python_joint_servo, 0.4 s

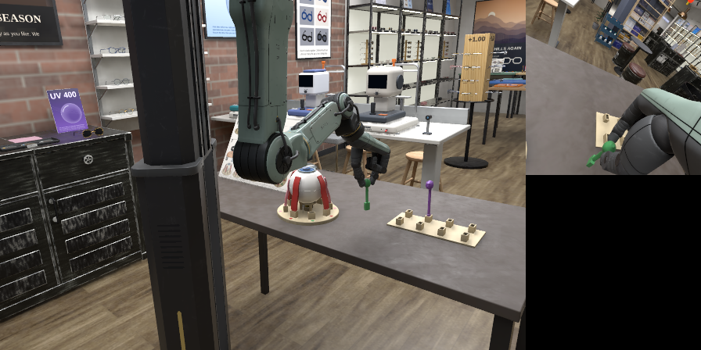R joints -57 -11 117 -19 -73 32, 349 322 954, 1 2 -100, 91 42 2, 6, tips 20 38 148, 21 73 150, 9 54 76, -13 52 68. Torso joints 817. Base. Camera 89 -781 1314, -4 96 -29, 100 3 -4
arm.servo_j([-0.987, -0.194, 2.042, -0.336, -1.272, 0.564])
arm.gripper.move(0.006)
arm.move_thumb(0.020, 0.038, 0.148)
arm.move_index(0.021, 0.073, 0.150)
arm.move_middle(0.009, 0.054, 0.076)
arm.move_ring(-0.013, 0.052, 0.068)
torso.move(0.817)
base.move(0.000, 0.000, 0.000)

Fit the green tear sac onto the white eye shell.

arm.servo_j([-1.317, -0.193, 2.048, -0.542, -1.476, 0.998])
arm.gripper.move(0.000)
arm.move_thumb(0.021, 0.053, 0.144)
arm.move_index(0.023, 0.059, 0.145)
arm.move_middle(0.009, 0.055, 0.076)
arm.move_ring(-0.013, 0.051, 0.068)
